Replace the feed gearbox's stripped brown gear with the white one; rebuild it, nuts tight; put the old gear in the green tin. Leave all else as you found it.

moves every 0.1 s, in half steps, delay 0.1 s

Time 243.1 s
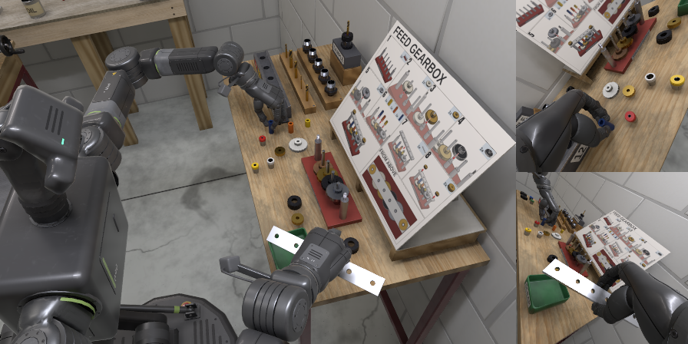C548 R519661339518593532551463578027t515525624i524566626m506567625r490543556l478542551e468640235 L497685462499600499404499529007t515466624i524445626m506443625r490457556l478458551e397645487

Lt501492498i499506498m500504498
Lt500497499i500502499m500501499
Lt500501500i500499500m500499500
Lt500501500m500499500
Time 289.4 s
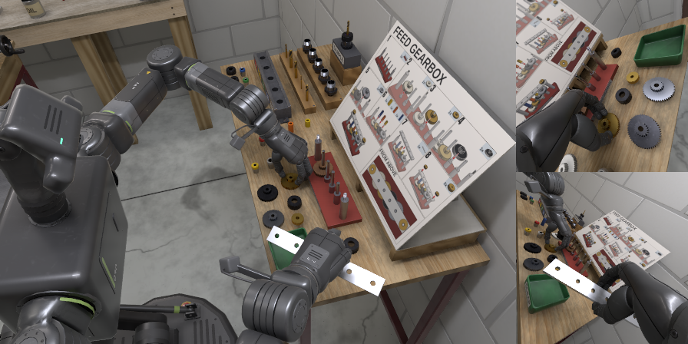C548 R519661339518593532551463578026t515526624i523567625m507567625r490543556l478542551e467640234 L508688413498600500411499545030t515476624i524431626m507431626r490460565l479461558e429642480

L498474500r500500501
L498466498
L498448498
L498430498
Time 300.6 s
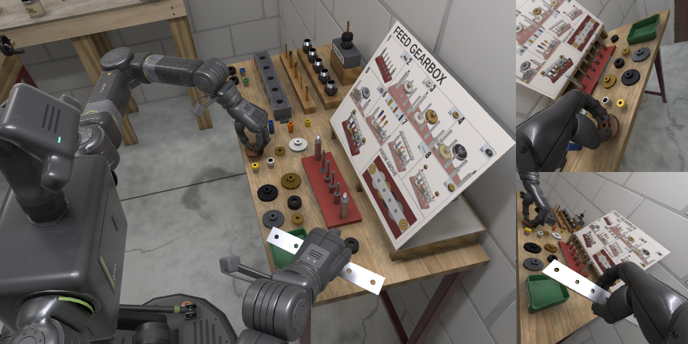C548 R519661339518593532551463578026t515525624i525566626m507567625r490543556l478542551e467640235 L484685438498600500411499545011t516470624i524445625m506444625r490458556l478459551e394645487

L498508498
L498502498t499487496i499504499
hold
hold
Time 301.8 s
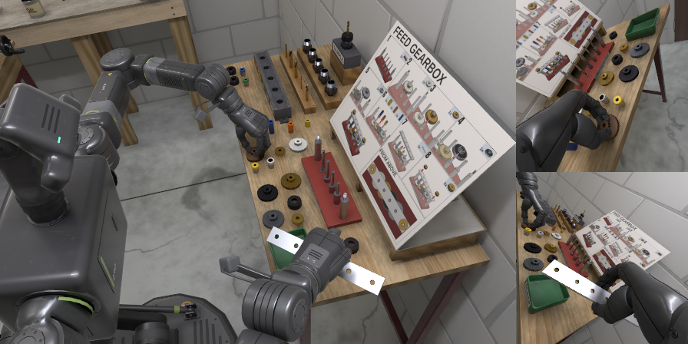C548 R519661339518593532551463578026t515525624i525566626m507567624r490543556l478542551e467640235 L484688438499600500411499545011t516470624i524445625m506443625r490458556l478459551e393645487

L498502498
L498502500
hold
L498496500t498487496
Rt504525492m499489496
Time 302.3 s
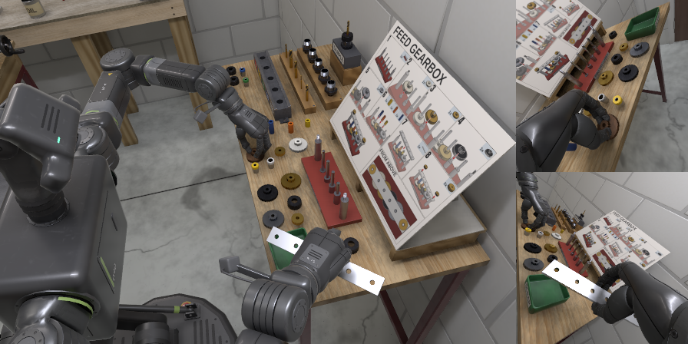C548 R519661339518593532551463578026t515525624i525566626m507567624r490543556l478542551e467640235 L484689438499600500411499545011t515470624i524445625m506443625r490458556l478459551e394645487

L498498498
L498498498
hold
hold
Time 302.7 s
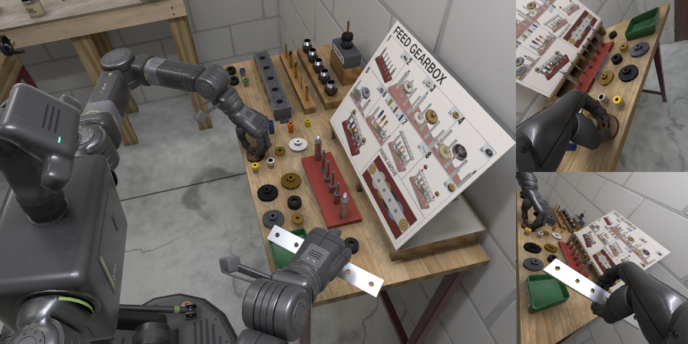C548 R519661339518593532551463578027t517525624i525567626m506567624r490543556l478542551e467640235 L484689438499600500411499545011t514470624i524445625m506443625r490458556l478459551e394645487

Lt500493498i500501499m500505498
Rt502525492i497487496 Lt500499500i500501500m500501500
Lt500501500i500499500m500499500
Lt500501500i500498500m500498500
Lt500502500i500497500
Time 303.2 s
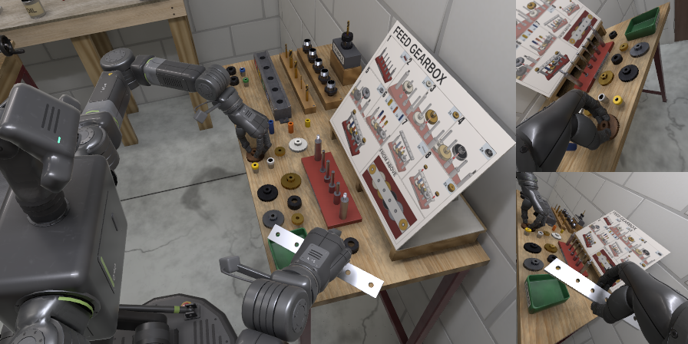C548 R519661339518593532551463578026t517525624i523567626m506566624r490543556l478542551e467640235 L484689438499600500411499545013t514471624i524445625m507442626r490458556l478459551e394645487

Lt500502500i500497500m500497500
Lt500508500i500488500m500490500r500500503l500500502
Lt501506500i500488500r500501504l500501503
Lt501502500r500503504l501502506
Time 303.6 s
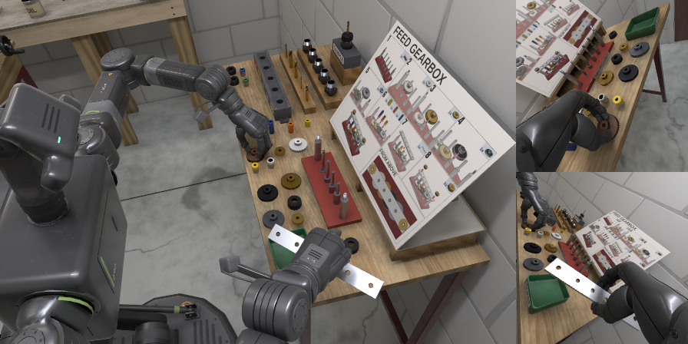C548 R519661339518593532551463578026t517525624i523567626m506566624r490543556l478542551e467640235 L484689438498600500411499545019t514473624i524441625m507439626r490458556l478459551e394645487

Lt501498500r500501505
Lr500501504l500500503
Rt501525492i499487496m500491497 L498496498r500499503l500500502
L498492498r500500502l500500502
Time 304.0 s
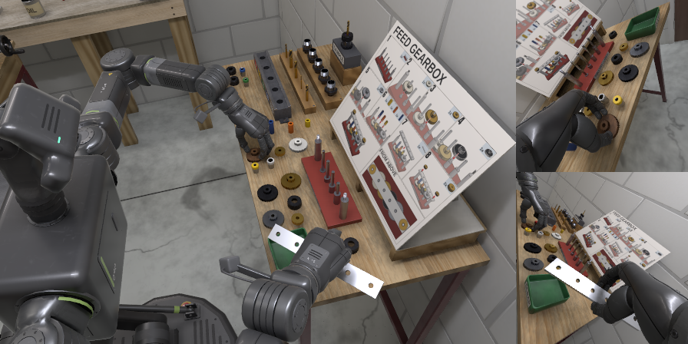C548 R519661339518593532551463578026t517525624i523567626m506566624r490543556l478542551e467640235 L484689438498600500411499545031t515476624i524430625m507430626r490460563l479460557e394645487

L498484498r500500502
L498478498
L498474498
L502462500
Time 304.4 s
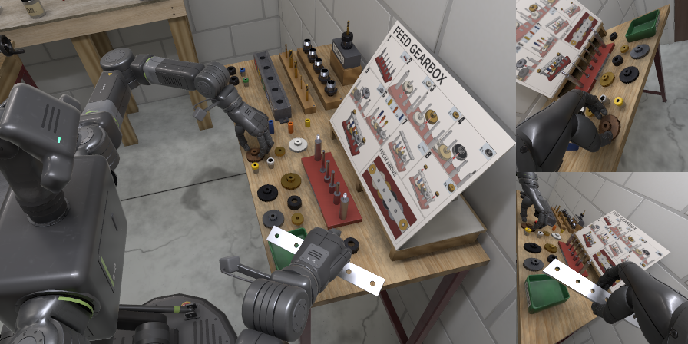C548 R519661339518593532551463578026t516525624i524566626m506567625r490543556l478542551e467640235 L484686438499600500411499545031t515476624i524430625m507430626r490460566l479460559e394645487

L506444502
L525442506
L553458510
L571478512
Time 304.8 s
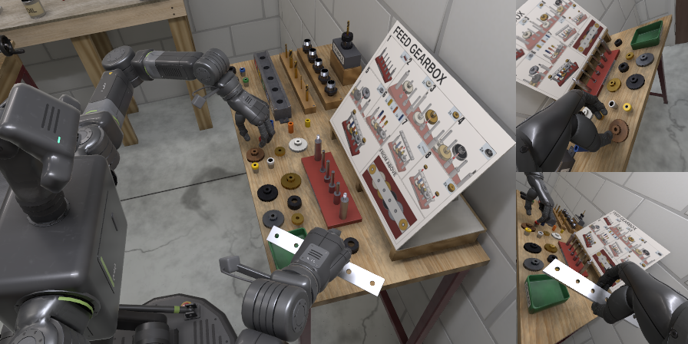C548 R519661339518593532551463578026t515525624i524566626m506567625r490543556l478542551e467640235 L487676439499600500411499545031t515476624i524430625m507430626r490460566l479460559e397644487

L579490514
L577498514
L578500518e561492485
L566512517
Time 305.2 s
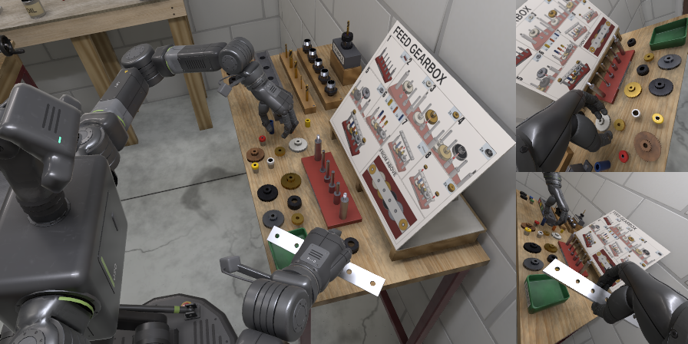C548 R520661339518593532551463578026t515525624i524566626m506567625r490543556l478542551e467640235 L503674442498600499411498545031t515476624i524430625m507430626r490460566l479460559e412643485

L547532512
L527542506
L510534501
L500518500
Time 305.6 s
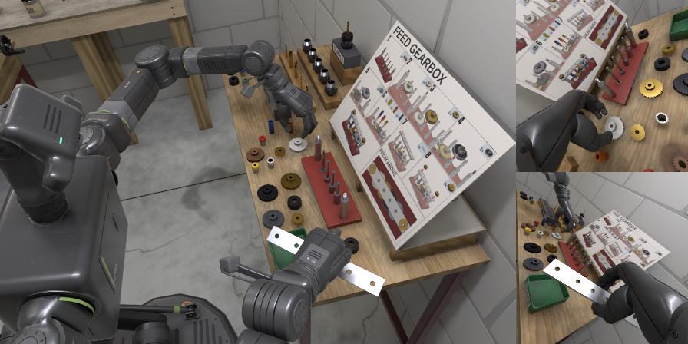C548 R520661339518593532551463578026t515525624i524566626m506567625r490543556l478542551e467640234 L514680445498600499411498545031t515476624i524430625m507430626r490460566l479460559e420644483

hold
hold
hold
L500504498
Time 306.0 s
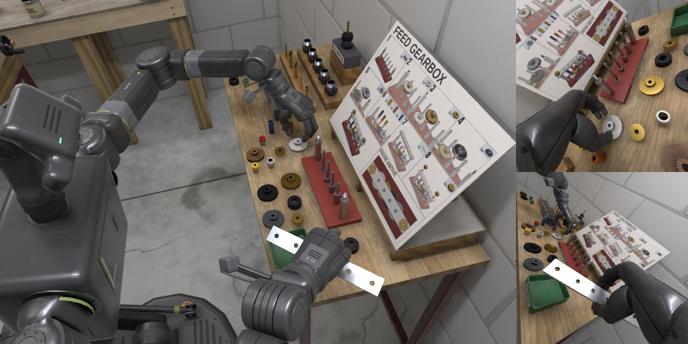C548 R519661339518593532551463578026t515525624i524566626m506567625r490543556l478542551e467640234 L515683446498600500411499545031t515476624i524430625m507430626r490460566l479460559e420644483

L500512498
L498520498
L496520500
L498518500
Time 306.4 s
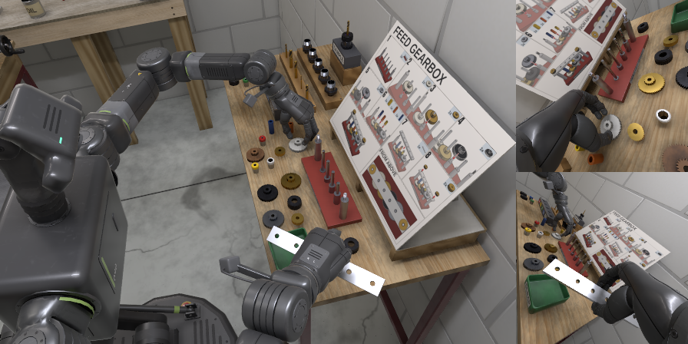C548 R519661339518593532551463578026t515525624i524566626m506567625r490543556l478542551e467640234 L515686445498600500411499545031t515476624i524430625m507430626r490460566l479460559e420645483

L500514500
hold
L498500498
hold
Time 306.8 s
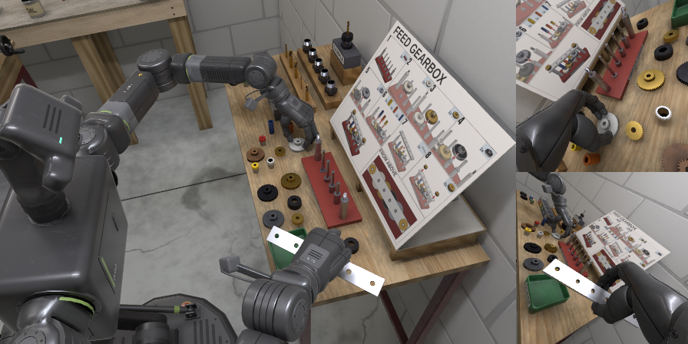C548 R519661339518593532551463578026t515525624i524566626m506567625r490543556l478542551e467640234 L515689446499600500411499545031t515476624i524430625m507431625r490460566l479460559e420646483

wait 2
Lt500496500i500505500m500505500
hold
L496496498t500496500i500505500m500506500
Lt500496500i500505500m500505500
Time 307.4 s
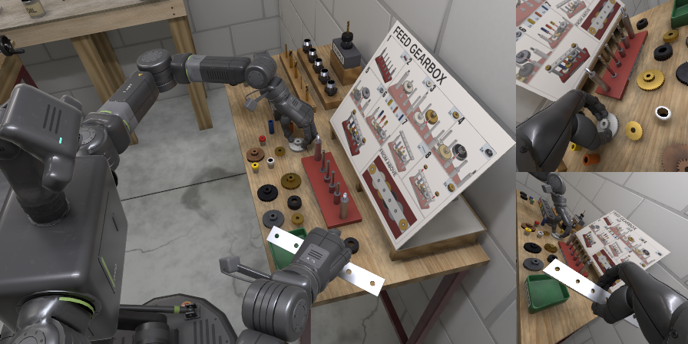C548 R519661339518593532551463578026t515525624i524566626m506567625r490543556l478542551e467640234 L515689446499600500411499545024t515473624i524434625m507434625r490460566l479460559e420646483

L498496500i500505500m500505500
Lt500497500i500505500m500506500
Lt500496500i500505500m500506500
Lt500501500i500505500m500500499
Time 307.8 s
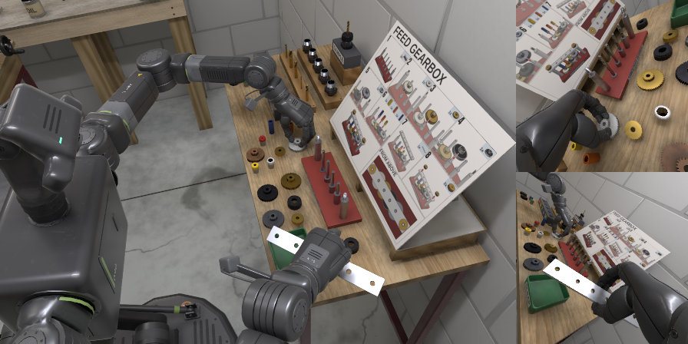C548 R519661339518593532551463578026t515525624i524566626m506567625r490543556l478542551e467640234 L515689446499600500411499545014t515470624i524440626m507441626r490460566l479460559e420646483

Li500506500
Lt500494498i499502499m499504498
Lt501487497i499502498m499507498r500500498l500500498
Lt501489498m500506499r500500497
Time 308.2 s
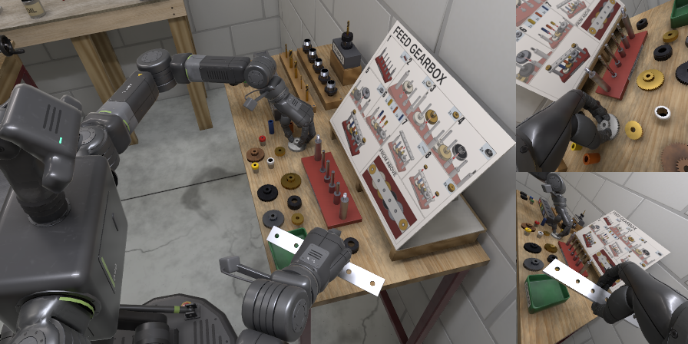C548 R519661339518593532551463578026t515525624i524566626m506567625r490543556l478542551e467640234 L515689446498600500411499545013t515470624i524444626m506442625r490460566l479460559e420646483

Lt500489498i499504499r500500497l501500497
Lt500490497i499505498m500507497r500500497
Lr500500497l501499498
Lt500489497r500500497l500500498
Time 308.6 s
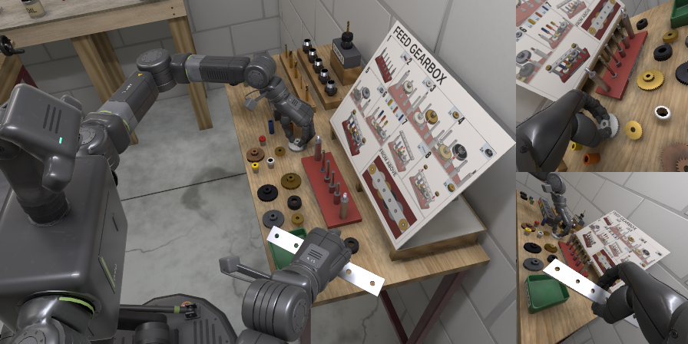C548 R519661339518593532551463578026t515525624i524566626m506567625r490543556l478542551e467640234 L515689446499600500411499545011t516469624i524443625m507442625r490460562l479460556e420646483

Li499504499r500500497l500500498
L498496498t500488497l500500498
L498494498m499507497r500499497l500499498
L498488500i499505498l500499498
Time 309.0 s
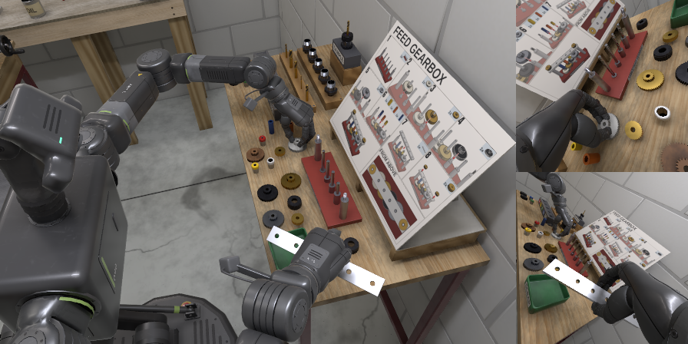C548 R519661339518593532551463578026t515525624i524566626m506567625r490543556l478542551e467640234 L515688446498600500411499545011t516468624i524443625m506442625r490460559l479460553e420646483

L498484500t499488496m500508497
L500482500r500499499l500499499
L500484498t499487496
L500482498r499498499
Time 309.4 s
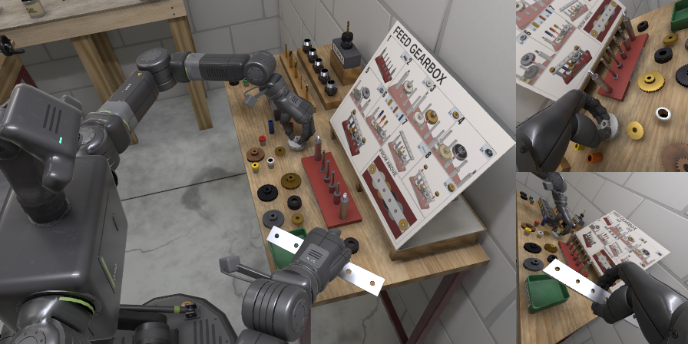C548 R519661339518593532551463578026t515525624i524566626m506567625r490543556l478542551e467640234 L515686446499600500411499545011t516468624i524443625m507442626r490459556l478458551e420646483

L498476498m499509496
L496466498t500486496
L496458498
L498450498
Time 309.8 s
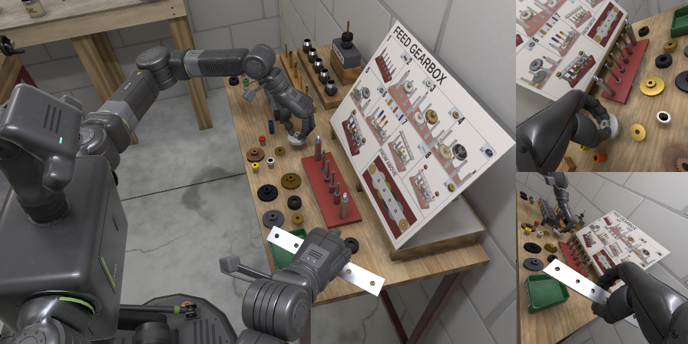C548 R519661339518593532551463578026t515525624i524566626m506567625r490543556l478542551e467640234 L514680446499600500411499545010t515468624i524443625m506442626r490457556l478458551e420645483

L500444498e508478495
L500442498
L498440498
L502444494
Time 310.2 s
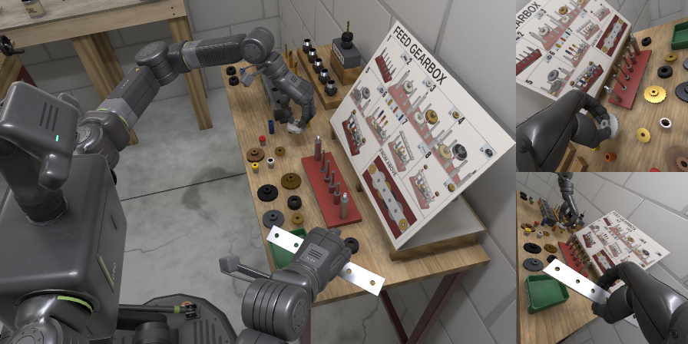C548 R519661339518593532551463578026t515525624i524566626m506567625r490543556l478542551e467639234 L515670446499600500411499545010t516468624i524443625m506442626r490457556l478458551e421641482

L507444485
L512454471
L517470459
L520486450
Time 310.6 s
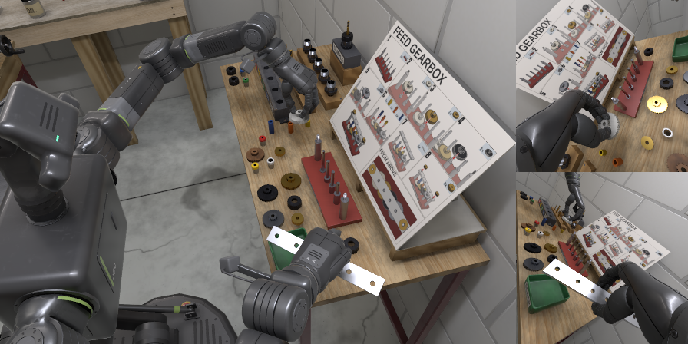C548 R519661339518593532551463578026t515525624i524566626m506567625r490543556l478542551e467639234 L516660443499600499411499545010t516468624i524443625m506442626r490457556l478458551e426637480

L524494446m499510495
L526498444e536488479
L524498444e536486477
L522496446e534490477
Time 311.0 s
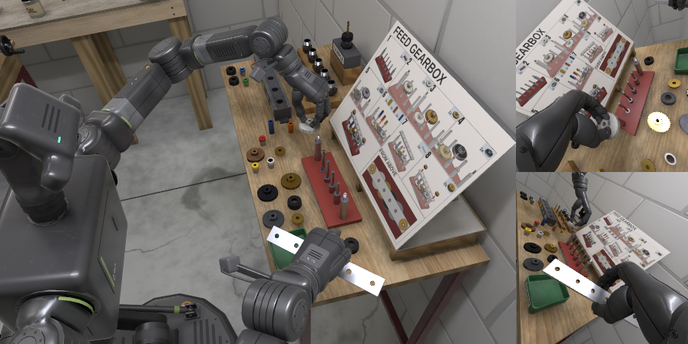C548 R519661339518593532551463578026t515525624i524566626m506567625r490543556l478542551e467640234 L523659430498600500411498545010t516468624i524443625m506443625r490457556l478458551e434635476

L522494446
L520506452
L517510461
L510520473
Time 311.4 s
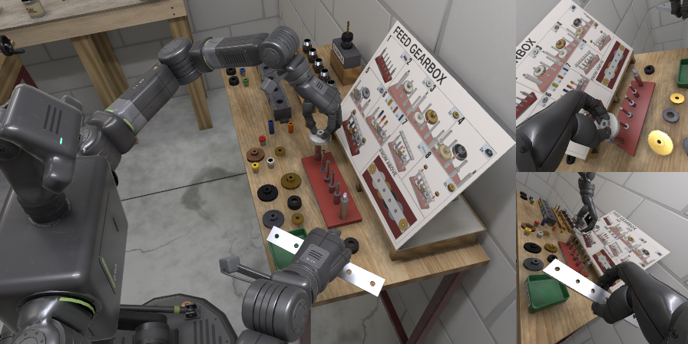C548 R519661339518593532551463578026t515525624i524566626m506567625r490543556l478542551e467640234 L528659421498600500411499545010t516468624i524443625m505443625r490457556l478458551e441633471

L503522488500500498500
L500522496
L498516500
L498508500
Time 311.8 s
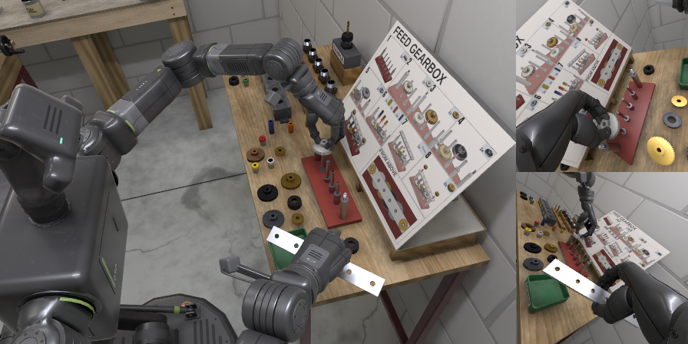C548 R519661339518593532551463578026t515525624i524566626m506567625r490543556l478542551e467640234 L529664417499600500411499545010t516468624i524443625m505443625r490457556l478458551e443635470

hold
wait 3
Lt499486496m500510495
hold
hold
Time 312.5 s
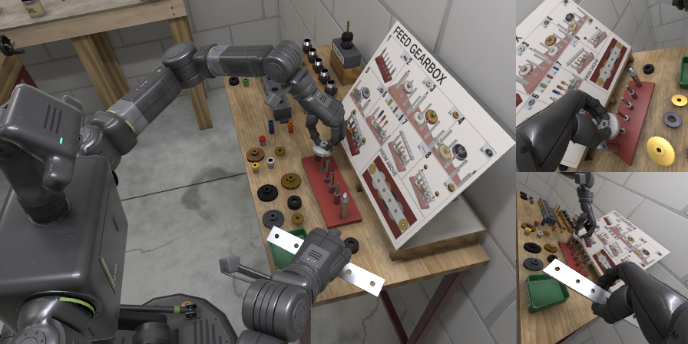C548 R519661339518593532551463578026t515525624i524566626m506567625r490543556l478542551e467640234 L529665417499600500411499545010t515468624i524443625m506443625r490457556l478458551e443636471

hold
L496498498
L496500498
L496502498
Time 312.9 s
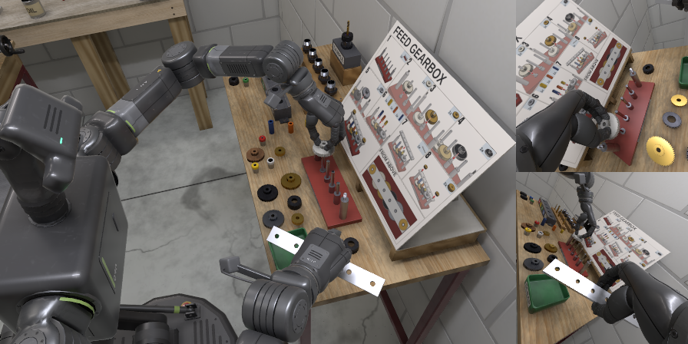C548 R519661339518593532551463578026t515525624i524566626m506567625r490543556l478542551e467640234 L529665417499600500411499545010t515468624i524443625m506443625r490457556l478458551e443636471

L498504500
L498504500
L498502500
L498502500
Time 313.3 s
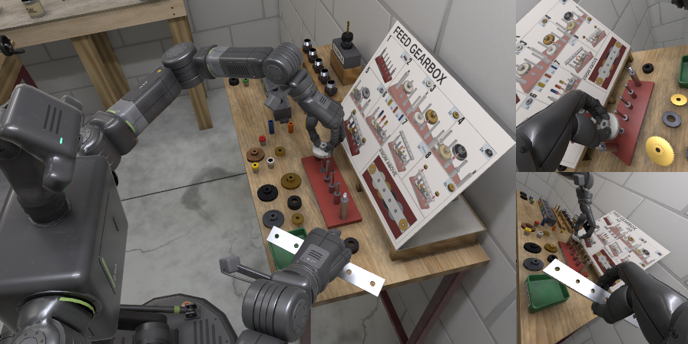C548 R519661339518593532551463578026t515525624i524566626m506567625r490543556l478542551e467640234 L529666417499600500411499545010t515468624i524443625m506443625r490457556l478458551e443636471

hold
L498502498
hold
L498500498
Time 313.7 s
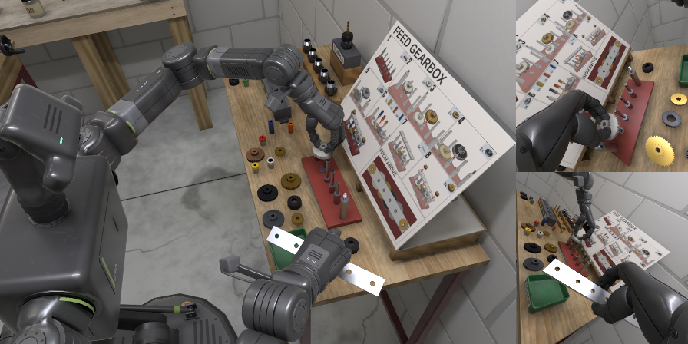C548 R519661339518593532551463578026t515525624i524566626m506567625r490543556l478542551e467640234 L529667417499600500411499545010t515468624i524443625m506443625r490457556l478458551e443637471

L498500498
L498502500
L498504500
L498506500t498486495i499504499
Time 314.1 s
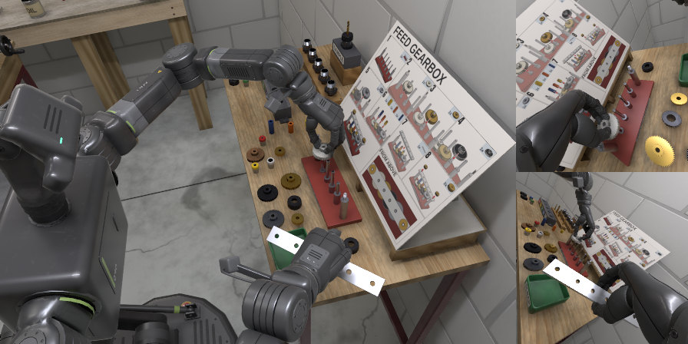C548 R519661339518593532551463578026t515525624i524566626m506567625r490543556l478542551e467640234 L529667417499600500411499545010t515468624i524443625m506443625r490457556l478458551e443637471

L498508498
L498508498
L498510500
L498510502
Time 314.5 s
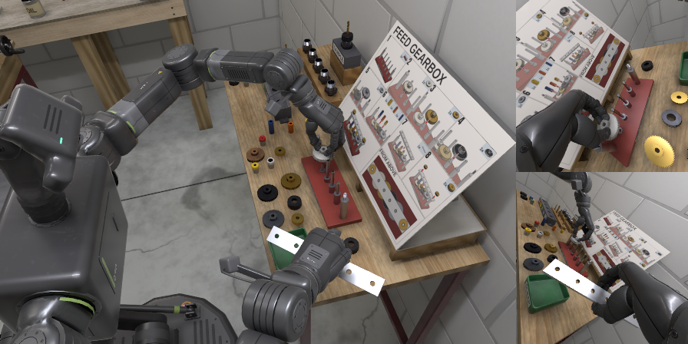C548 R519661339518593532551463578026t515525624i524566626m506567625r490543556l478542551e467640234 L529669417499600500411499545010t514469624i524444625m506443625r490457556l478458551e443638471

L498510500
L498508500
L496508500
L496508500
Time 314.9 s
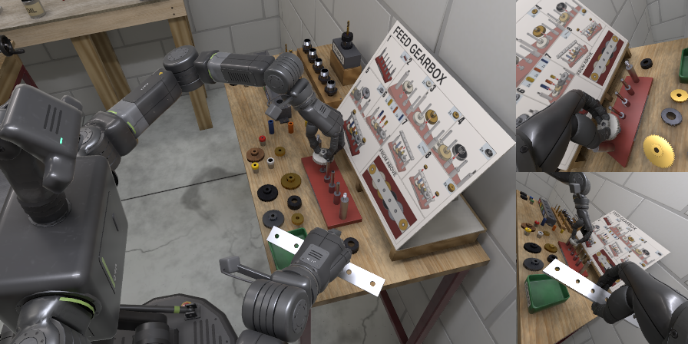C548 R519661339518593532551463578026t515525624i524566626m506567625r490543556l478542551e467640234 L529672417499600500411499545010t514468624i524444625m506443625r490457556l478458551e443639471

L496508500
L498510500e500498500
L498510498
L498508498
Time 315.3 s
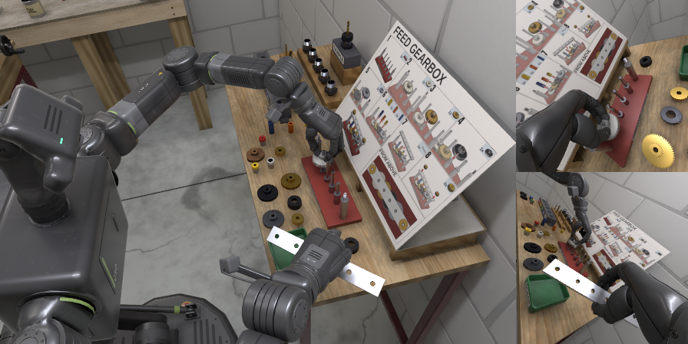C548 R519661339518593532551463578026t515525624i524566626m506567625r490543556l478542551e467640234 L529675417499600500411499545010t514468624i524444625m506443625r490457556l478458551e442640472

L498508500
L496508500
L496508498
L498510498t500486496
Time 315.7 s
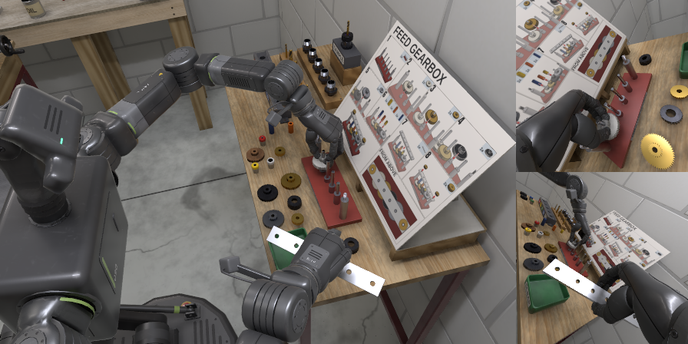C548 R519661339518593532551463578026t515525624i524566626m506567625r490543556l478542551e467640234 L529677417499600500411499545010t514468624i524444625m506443625r490457556l478458551e442640472

L498510498
L498508498
L498508500
L498508500
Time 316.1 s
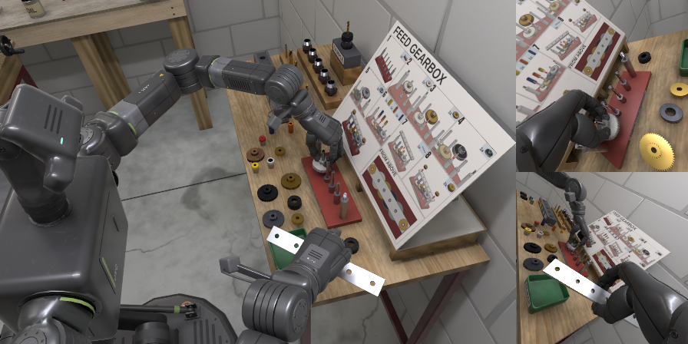C548 R519661339518593532551463578026t515525624i524566626m506567625r490543556l478542551e467640234 L529679417499600500411499545010t514468624i524444625m506443625r490457556l478458551e442641472

L498508500
L498508500
L498508500
L498508500
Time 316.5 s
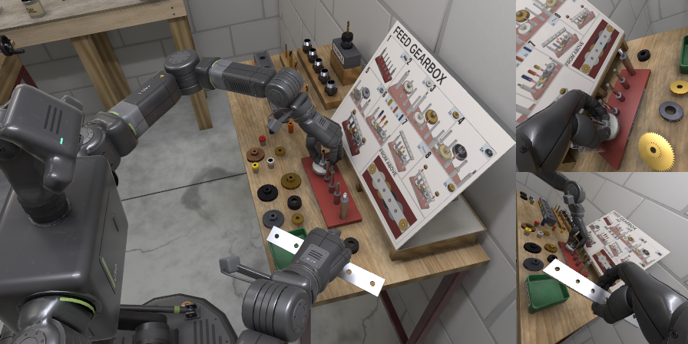C548 R519661339518593532551463578026t515525624i524566626m506567625r490543556l478542551e467640234 L529682417499600500411499545010t514468624i524444625m506443625r490457556l478458551e442642472

L498508498
L498506498
L498504498
L498502498
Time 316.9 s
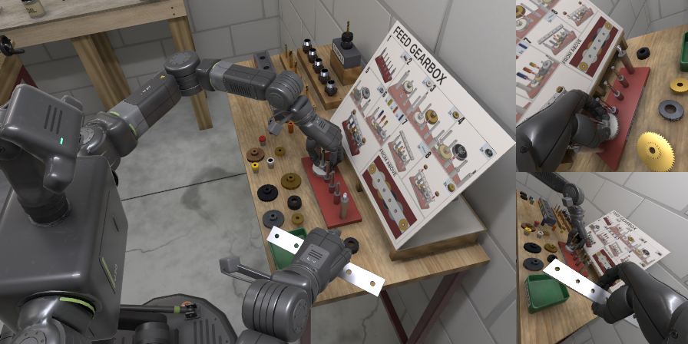C548 R519661339518593532551463578026t515525624i524566626m506567625r490543556l478542551e467640234 L529684417499600500411499545010t514468624i524444625m506443625r490457556l478458551e442643472

L498502500
L498498500t501486496
hold
hold
hold
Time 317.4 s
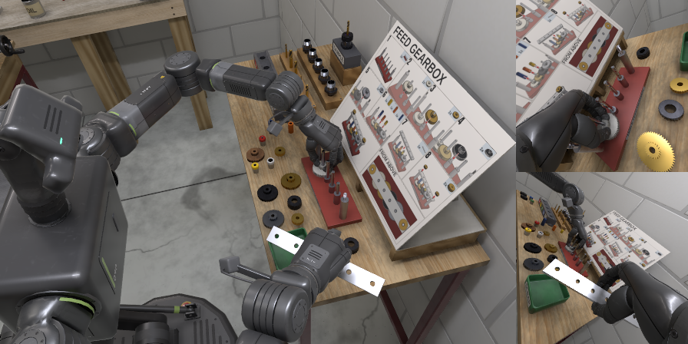C548 R519661339518593532551463578026t515525624i524566626m506567625r490543556l478542551e467640234 L529684417499600500411499545010t515469624i524444625m506443625r490457556l478458551e442643472

hold
L498498498
Lt500491498i499503499m500507497
Lt500498500i500501500m500502500
Lt500501500i500499500m500499500
L498498500t500501500i500498500m500499500
Lt500501500i500497500m500498500
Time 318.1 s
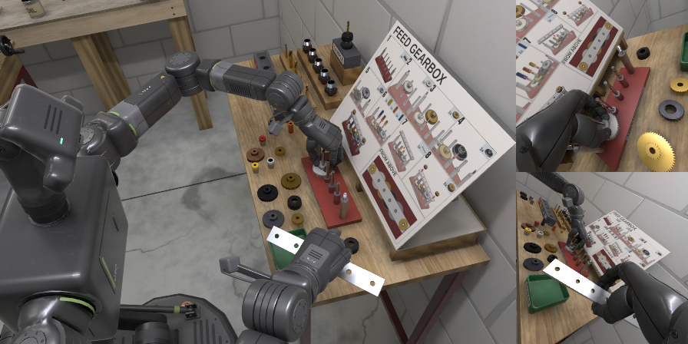C548 R519661339518593532551463578026t515525624i524566626m506567625r490543556l478542551e467640234 L529684417499600500411499545012t515470625i524443625m506442625r490457556l478458551e442643472

Lt500502500i500497500m500497500
Lt500506500i500491500m500491500r500501502l500501501
Lt500509499i500490500m500490500r501503503l500500503
Lr500502506l500501504
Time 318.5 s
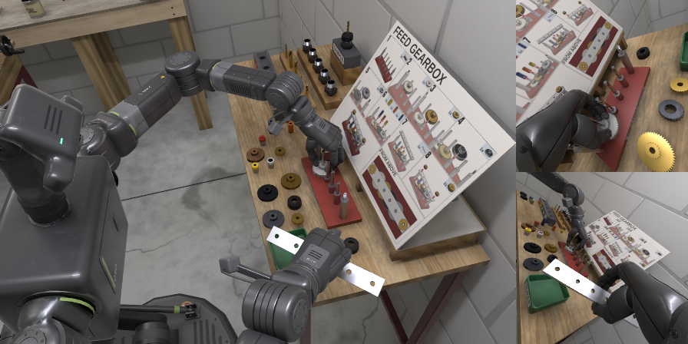C548 R519661339518593532551463578026t515525624i524566626m506567625r490543556l478542551e467640234 L529684417499600500411499545020t515473625i524438625m506437625r490457556l478458551e442643472

Lt500503500r500501504
L498496500t500498500l501502504
Lr500500502
L496492498r500500502l501501503
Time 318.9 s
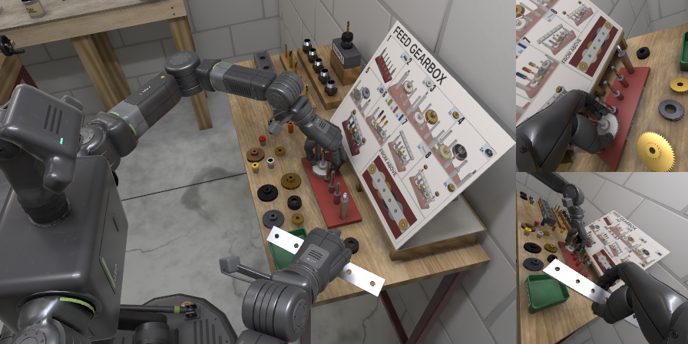C548 R519661339518593532551463578026t515525624i524566626m506567625r490543556l478542551e467640234 L529684417499600500411499545034t515480624i524431625m506430625r490460561l478459555e442643472

L496486500r500500502l500500502
L498480500r500500502
L500478500r500500502
L500472498
